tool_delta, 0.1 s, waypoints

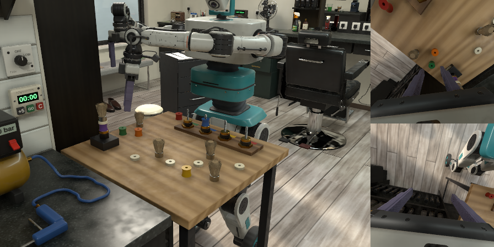R -295 362 1636, 0 100 0, 80 0 -61, 128. L -219 424 1244, -16 99 -3, 19 0 -98, 54. Base. Camera 542, 0 37 93, 100 0 0

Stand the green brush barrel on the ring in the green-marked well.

R500501500500500500500 L480497549500498501500 B499500500
